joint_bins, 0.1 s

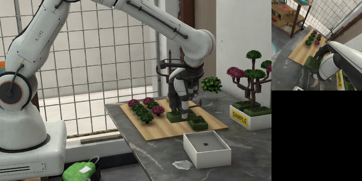R joints 4 28 96 18 80 -141, 594 91 96, 0 1 -100, -7 100 1, 53, tips 22 28 176, 33 102 178, 9 102 178, -14 58 82, -30 58 75. Torso joints 430. Base. Camera 289 -1169 544, 11 96 -27, 99 -13 -6

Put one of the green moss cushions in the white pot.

135 130 123 124 133 125 71 128 128 128 128 128 128 128 128 128 128 128 128 128 128 127 128 128 128 128
